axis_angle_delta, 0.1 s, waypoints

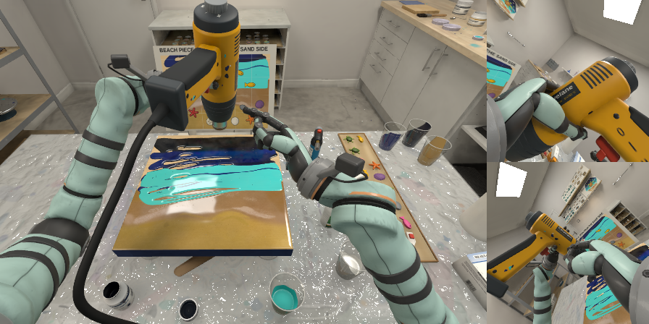R 388 96 450, -13 98 15, 99 13 -1, 0, tips 27 65 79, 24 93 102, 5 34 54. L 505 163 495, -18 -98 10, -98 17 -12, 66, tips 10 1 105, 16 -82 106, 3 -74 107. Base. Head 14 42. Camera 106 22 685, 68 18 -71, 24 -97 -1

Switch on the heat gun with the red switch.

right position: 0.0 0.0 0.0; rotation: -0.50 0.00 -0.86 0.4; thumb: 0.0 0.1 0.0; index: 0.0 0.0 0.0; middle: 0.0 0.0 0.0
left position: 0.0 0.0 0.1; rotation: 0.03 1.00 0.07 1.2; gripper: 5.0; thumb: 1.5 -3.6 -0.2; index: -0.2 2.2 0.1; middle: 0.1 1.8 -0.4
base: 0.0 -0.1 0.0
head: 0.1 0.0
